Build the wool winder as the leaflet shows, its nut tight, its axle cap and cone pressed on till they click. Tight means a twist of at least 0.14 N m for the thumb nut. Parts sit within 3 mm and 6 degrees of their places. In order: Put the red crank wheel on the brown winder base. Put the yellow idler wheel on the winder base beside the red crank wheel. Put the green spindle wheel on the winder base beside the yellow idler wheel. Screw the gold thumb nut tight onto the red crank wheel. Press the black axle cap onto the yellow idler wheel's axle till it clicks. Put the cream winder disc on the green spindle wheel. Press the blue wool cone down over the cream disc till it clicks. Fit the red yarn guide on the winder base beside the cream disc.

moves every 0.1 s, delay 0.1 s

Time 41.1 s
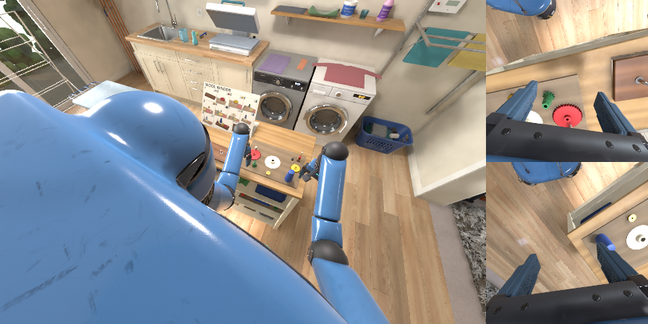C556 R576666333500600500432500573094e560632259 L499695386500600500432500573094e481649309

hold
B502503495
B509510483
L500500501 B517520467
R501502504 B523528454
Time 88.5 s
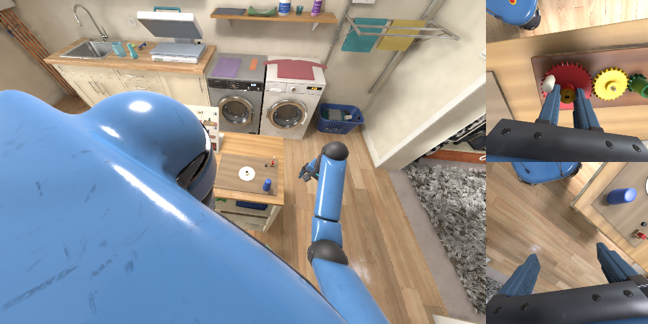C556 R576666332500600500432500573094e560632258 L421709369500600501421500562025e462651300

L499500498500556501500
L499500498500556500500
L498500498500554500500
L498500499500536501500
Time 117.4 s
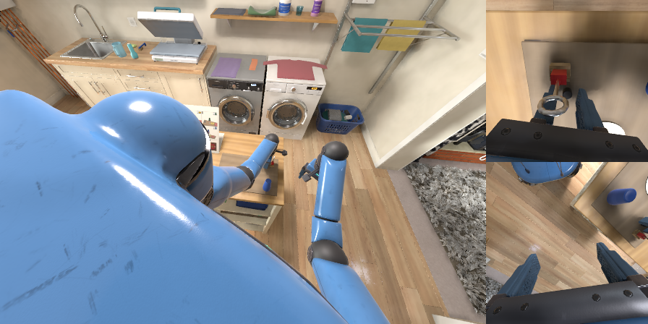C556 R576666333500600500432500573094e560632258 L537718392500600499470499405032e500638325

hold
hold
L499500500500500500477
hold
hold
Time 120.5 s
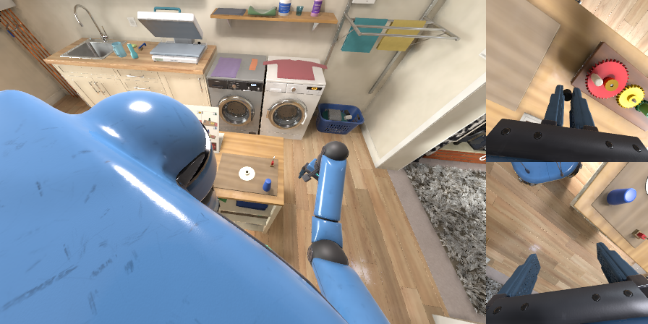C556 R576666333500600500432500573094e560632259 L436698377500600501401500483015e465651303

L447501493500516501500
L447504494500516501500
L448506494500516501500
L456510495500514501500
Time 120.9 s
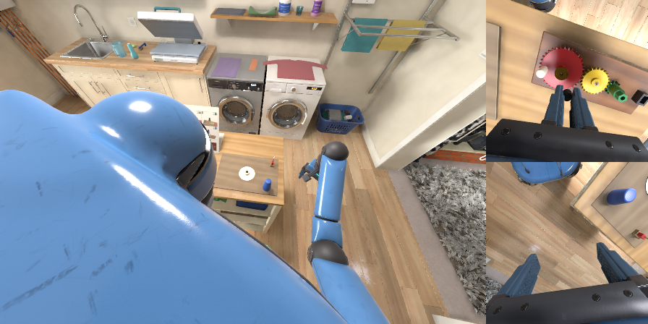C556 R576666333500600500432500573094e560632259 L412700374500600501400500508015e456648307

L466513496500510501500
L480513498500506501500
L493511499
L499506500
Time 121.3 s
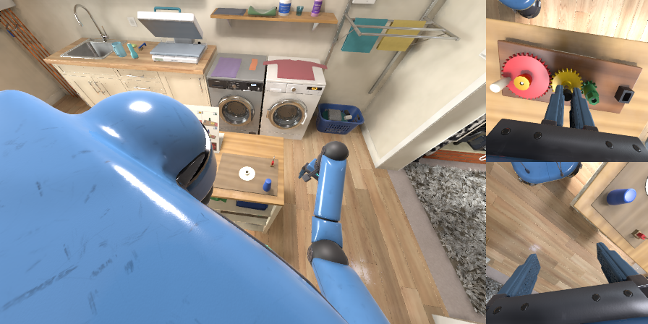C556 R577666333500600500432500573094e560632258 L403706373499600501402499518015e452647309

hold
L500500500
hold
hold
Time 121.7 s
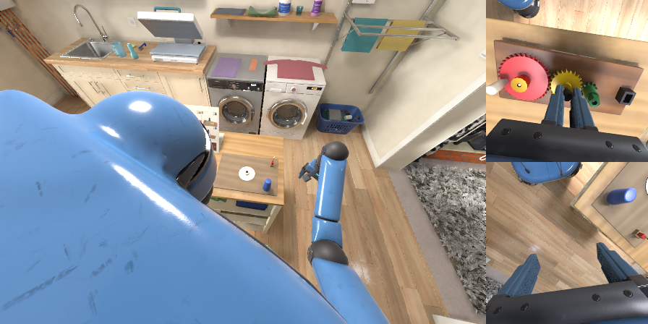C556 R576666333500600500432500573094e560632259 L402706373499600501402499518015e452647309

hold
L501501500
L502503500501500499500
L502504500
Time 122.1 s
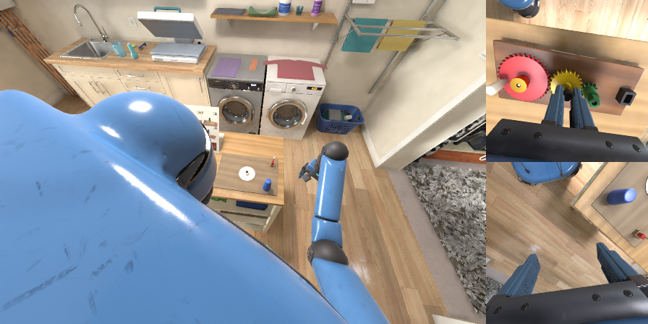C556 R576666333500600500432500573094e560632258 L403707373499600501402499518015e452647309

L501505500
L500505500
L500505499
L500503499
